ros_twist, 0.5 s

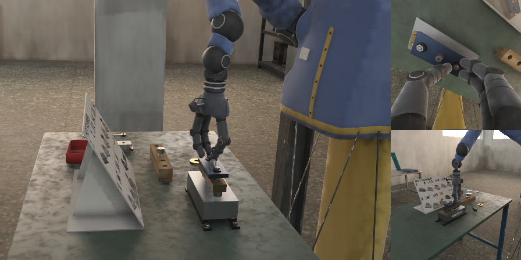R 618 189 156, 0 1 -100, 27 -96 0, 16, tips 0 -20 177, 15 18 178, -15 18 178. Base. Camera 1184 1356 604, -39 -88 -29, -92 39 5

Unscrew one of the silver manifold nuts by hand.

twist: {linear: {x: 0.005, y: 0.000, z: 0.000}, angular: {x: 0.01, y: 0.01, z: -1.88}}
gripper: {position: 0.016}
thumb: {thumb_x: 0.000, thumb_y: 0.000, thumb_z: 0.000}
index: {index_x: 0.000, index_y: 0.000, index_z: 0.000}
middle: {middle_x: 0.000, middle_y: 0.000, middle_z: 0.000}
cmd_vel: {linear: {x: 0.000, y: 0.000}, angular: {z: 0.000}}
